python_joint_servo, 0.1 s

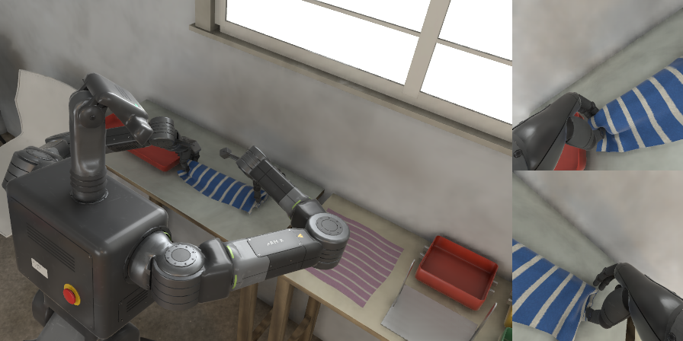R joints 91 32 -87 102 48 -76 70, 572 -83 811, 0 0 -100, 100 7 0, 43, tips 14 18 125, 23 76 125, 6 76 126, -10 40 66, -22 39 59. L joints 62 41 -54 115 33 -94 63, 531 181 799, 0 0 -100, -99 -15 0, 3, tips 16 -38 123, 24 -57 125, 7 -54 124, -10 -43 56, -22 -42 51. Torso joints 179. Base. Camera -319 -608 1757, 65 41 -64, 58 -81 7
right.servo_j([1.595, 0.566, -1.518, 1.788, 0.836, -1.322, 1.229])
right.gripper.move(0.043)
right.move_thumb(0.014, 0.018, 0.125)
right.move_index(0.023, 0.076, 0.125)
right.move_middle(0.006, 0.076, 0.126)
right.move_ring(-0.010, 0.040, 0.066)
right.move_little(-0.022, 0.039, 0.059)
left.servo_j([1.086, 0.712, -0.936, 2.011, 0.583, -1.642, 1.096])
left.gripper.move(0.003)
left.move_thumb(0.016, -0.038, 0.123)
left.move_index(0.024, -0.057, 0.125)
left.move_middle(0.007, -0.054, 0.124)
left.move_ring(-0.010, -0.043, 0.056)
left.move_little(-0.022, -0.042, 0.051)
torso.move(0.179)
base.move(0.000, 0.000, 0.000)

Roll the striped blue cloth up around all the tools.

right.servo_j([1.599, 0.552, -1.512, 1.791, 0.829, -1.377, 1.289])
right.gripper.move(0.044)
right.move_thumb(0.015, 0.018, 0.125)
right.move_index(0.023, 0.077, 0.125)
right.move_little(-0.021, 0.039, 0.059)
left.gripper.move(0.000)
left.move_thumb(0.016, -0.042, 0.122)
left.move_index(0.023, -0.055, 0.124)
left.move_middle(0.006, -0.052, 0.123)
left.move_ring(-0.011, -0.042, 0.056)
left.move_little(-0.021, -0.041, 0.051)
